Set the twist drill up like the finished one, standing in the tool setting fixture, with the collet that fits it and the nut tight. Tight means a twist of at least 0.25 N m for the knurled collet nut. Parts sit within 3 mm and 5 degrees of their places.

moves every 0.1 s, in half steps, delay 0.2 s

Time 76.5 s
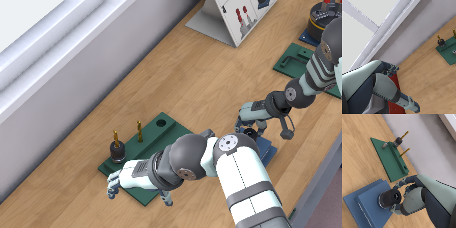C551 R545784466499600500406499533018t505518605i522558605m505537558r492535552e577675434 L485721384501600499594499466081t513510603i518411604m503411605r489410602e536667313

Rt509510498
Rt505500500i497500500
Rt503497500i498503500
Rt503496500i499505500
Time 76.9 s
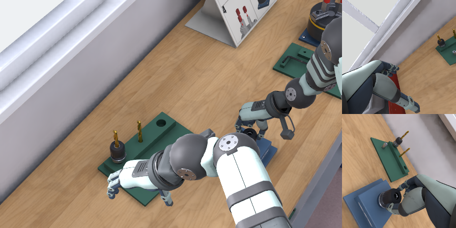C551 R545784466499600501406499533020t513516605i513560605m505537558r492535552e577675434 L485721384500600499594499466081t513510603i518411604m503411605r489410602e536667313

Rt500497500i502504500
Rt492499500i508501500
Rt485502500i514497500
Rt483505500i515494500
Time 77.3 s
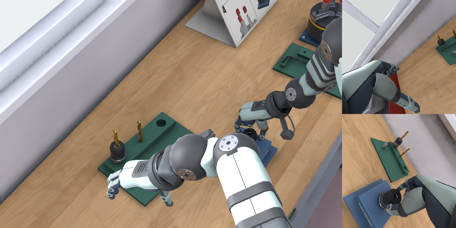C551 R545783466499600500406499533027t515512605i513565605m505537558r492535552e577675434 L485721384500600499594499466081t513510603i518411604m503411605r489410602e536667313

Rt490507500i510493500
Rt498510500i502492499
Rt505512499i496490498
Rt507512499i494489498
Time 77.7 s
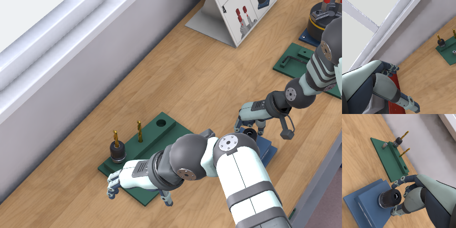C551 R545784466499600500406499533019t498516605i529558606m505537558r492535552e577675434 L485721384501600499594499466081t513510603i518411604m503411605r489410602e536667313

Rt508507499i494492498
Rt508506500
Rt510506500i494493498
Rt510506499i493493498
